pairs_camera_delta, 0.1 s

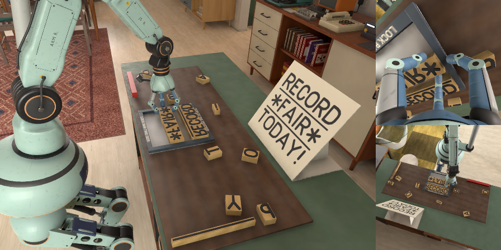R -94 -69 1098, 1 81 58, 71 -42 57, 49, tips 0 -35 146, 23 13 145, -30 18 147. Base. Camera 1435, 0 -80 -60

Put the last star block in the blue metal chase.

position x=+0 y=+0 z=+0 thumb thumb_x=+0 thumb_y=-1 thumb_z=+0 index index_x=+1 index_y=+1 index_z=+0 middle middle_x=-1 middle_y=+0 middle_z=+0 | base forward=+0 left=+0 turn_left=+0.0
